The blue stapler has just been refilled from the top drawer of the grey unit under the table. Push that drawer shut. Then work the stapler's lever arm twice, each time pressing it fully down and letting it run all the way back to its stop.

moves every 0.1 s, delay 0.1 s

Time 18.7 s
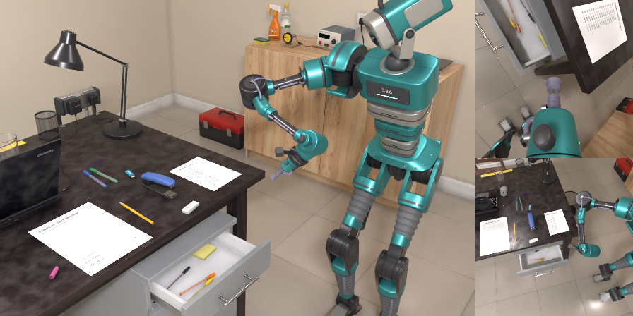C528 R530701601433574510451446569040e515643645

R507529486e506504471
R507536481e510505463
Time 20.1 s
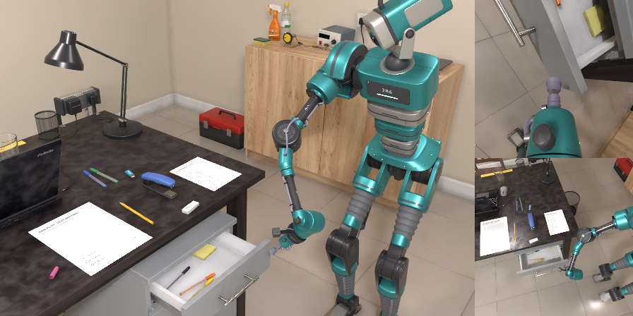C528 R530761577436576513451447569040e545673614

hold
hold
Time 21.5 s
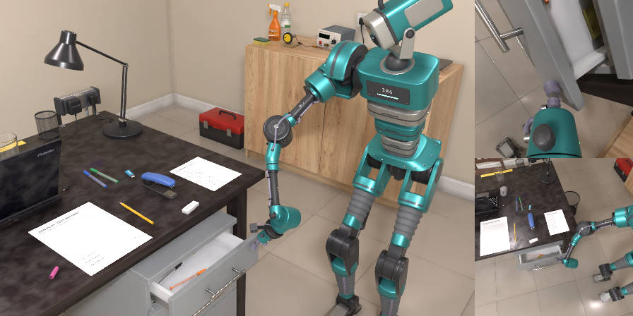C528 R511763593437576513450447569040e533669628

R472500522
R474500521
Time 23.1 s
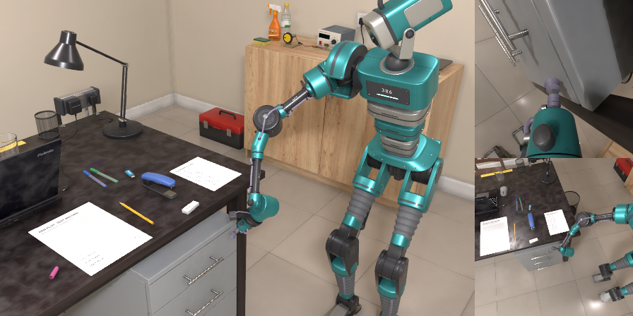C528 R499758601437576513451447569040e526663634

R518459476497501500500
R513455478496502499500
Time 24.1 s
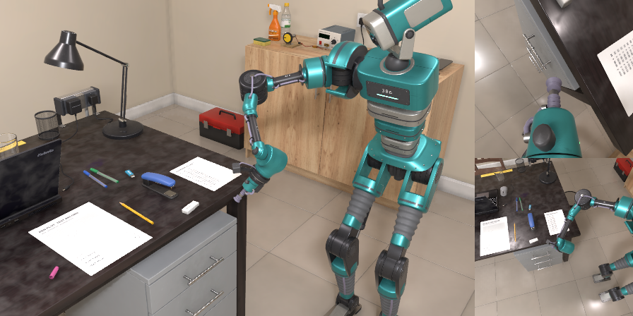C528 R498706584440580498453467582040e514635647

R462465502491502499500
R458470505492502499500
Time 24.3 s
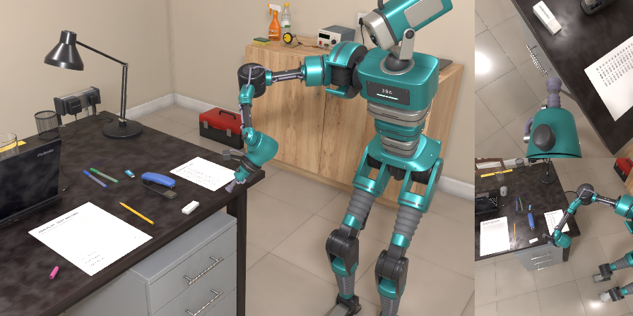C528 R490698584440580493454473585040e513632653

R455476508492502499500
R453482510492502499500
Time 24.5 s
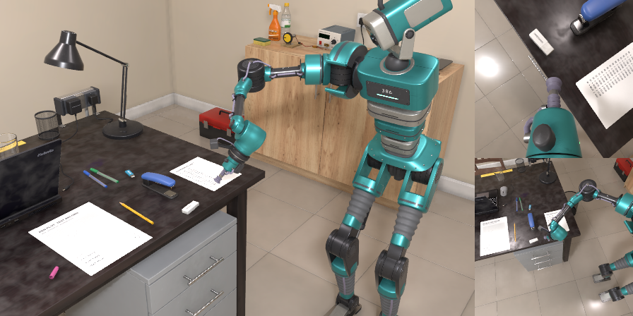C528 R481692586441580490455478587040e513630657

R451488511493501499500e500496509
R450494512494501499500
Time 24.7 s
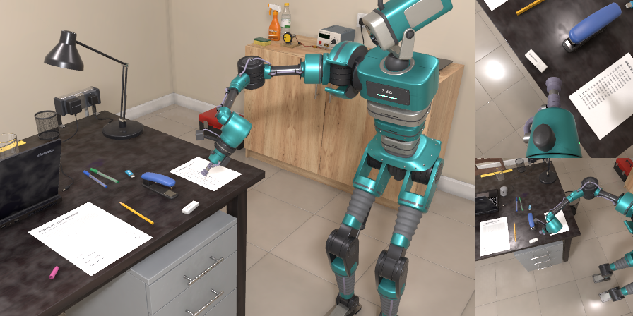C528 R470688588442580486456484589040e513629660

R451499512495501500500
R454504511496501500500
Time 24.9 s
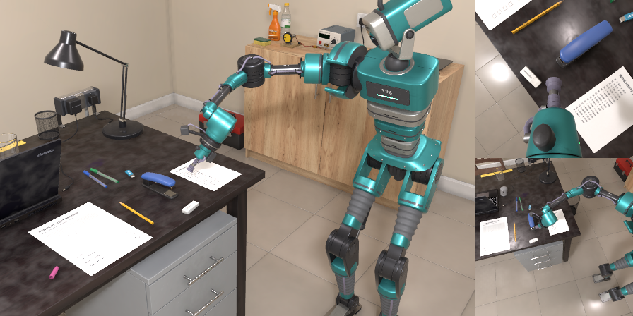C528 R459687591442580483457488590040e513630659

R463506508497500500500
R474507506
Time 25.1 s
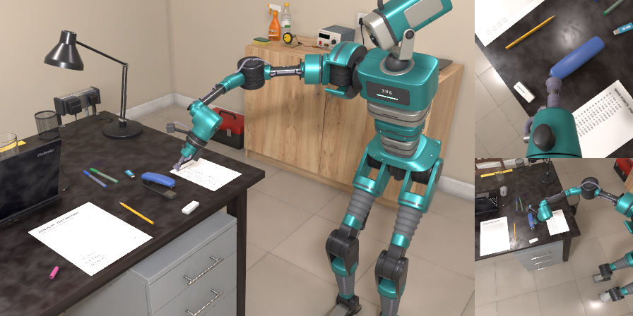C528 R449688593442580481458491590040e513632657

R487505503
hold
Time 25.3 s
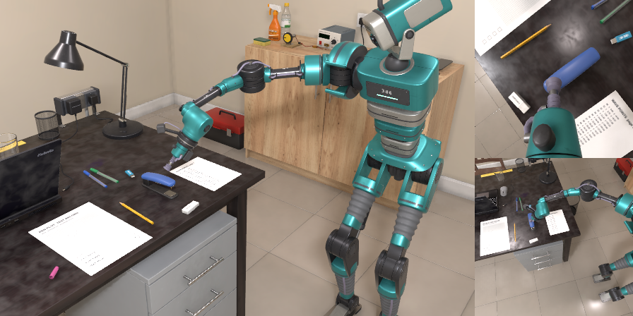C528 R444689594442579481457491590040e513633655

R500501499
hold
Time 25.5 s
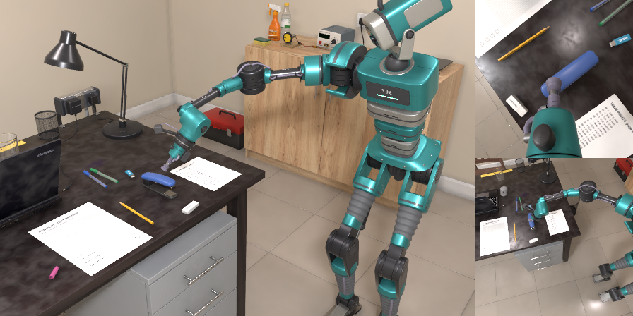C528 R444690594442579480457491590040e513634655

hold
R501511499
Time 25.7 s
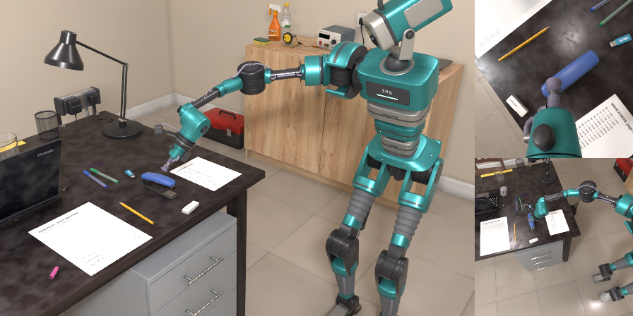C528 R444690594442579480457491590040e513634655

R501522498
R500523498
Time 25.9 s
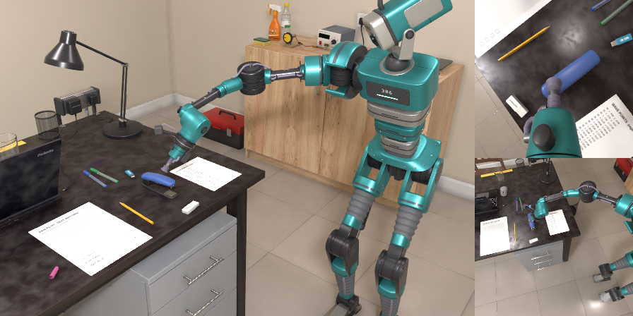C528 R444693594442579480457491590040e514636653

R500520499
R500518499
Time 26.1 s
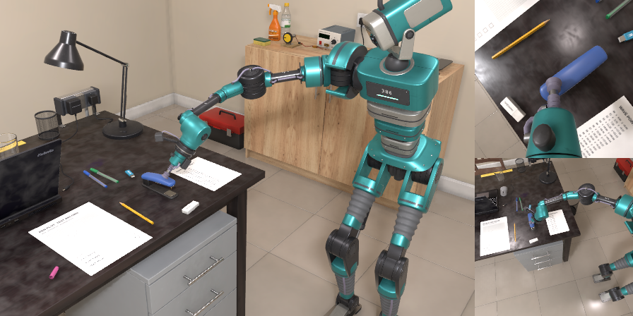C528 R444698594442579480457491590040e514638652

R499517499
R499514498
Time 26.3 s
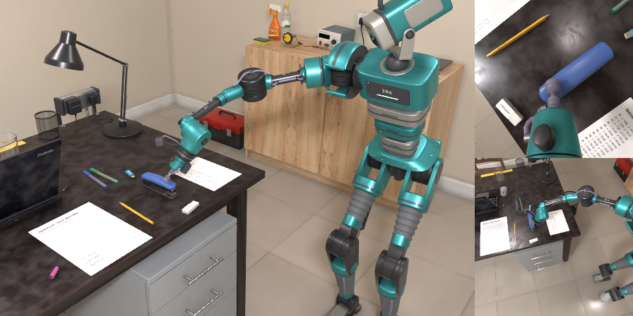C528 R444702593442579480457491590040e514640650

R500512499
R500511500
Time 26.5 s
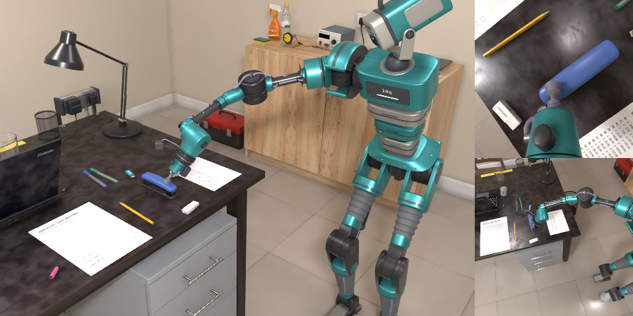C528 R444703593442579480457492590040e515641649

hold
hold
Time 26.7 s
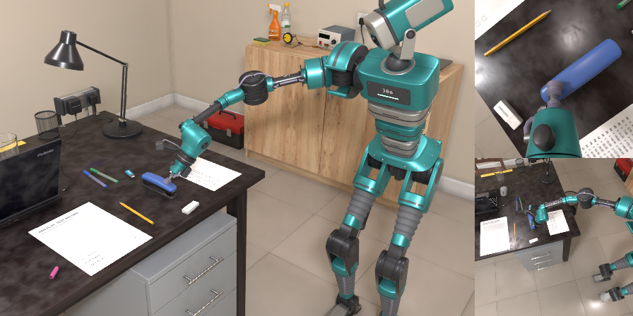C528 R444703592442579480457492590040e515641649

hold
R498502503
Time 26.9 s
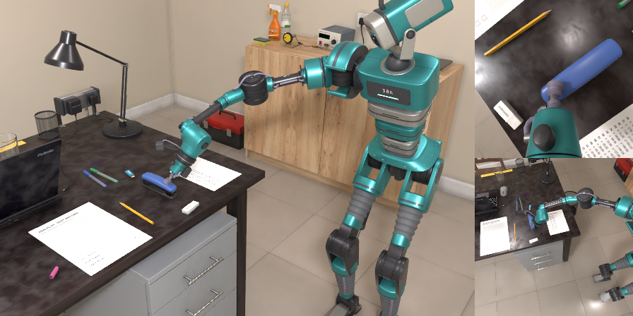C528 R444703592442579480457492590040e515641649

R499493504
R499483504
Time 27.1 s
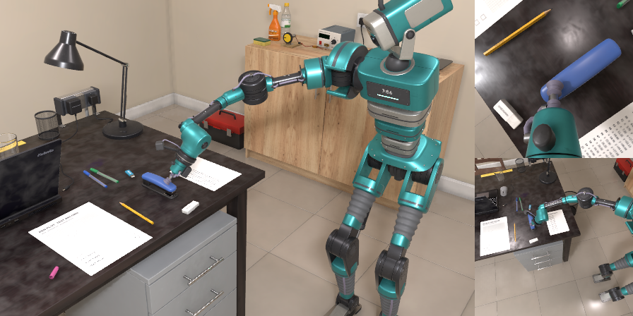C528 R444701593442579481457491590040e514639650

R500479503
R500484501
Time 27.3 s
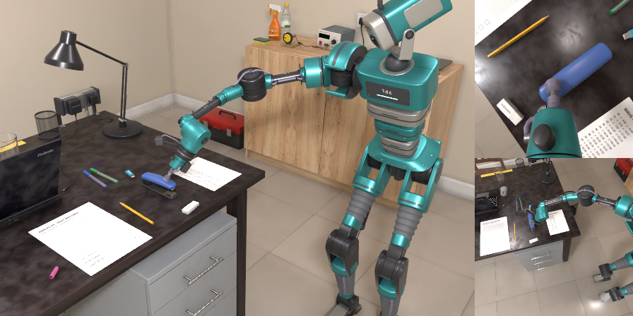C528 R444697594442579481457491590040e514637653

R500491500
R500499500
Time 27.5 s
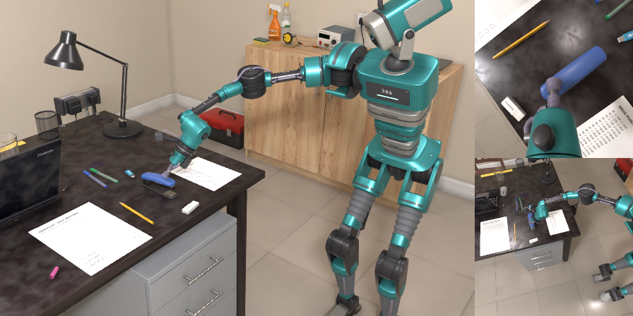C528 R444695594442579480457491590040e514636653

R500507500
R500513499
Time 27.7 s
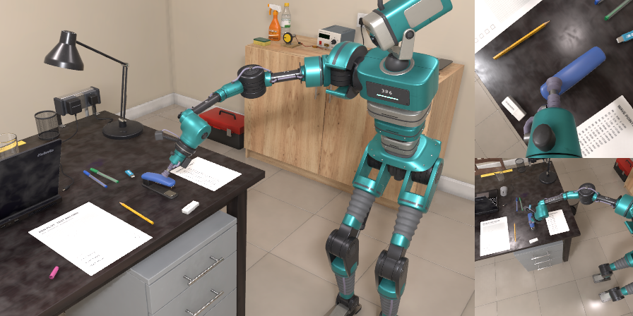C528 R444696594442579480457491590040e514637653

R499516499
R499516499
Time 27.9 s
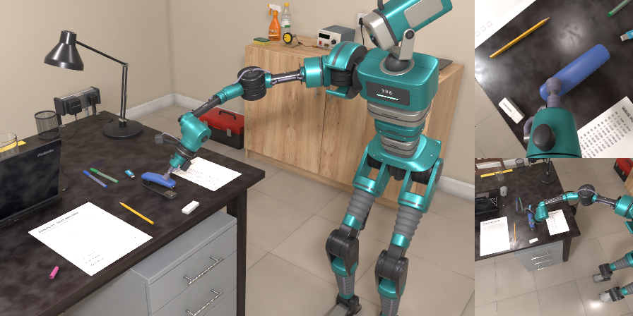C528 R444699593442579480457491590040e514638651

R499516499
R499514499
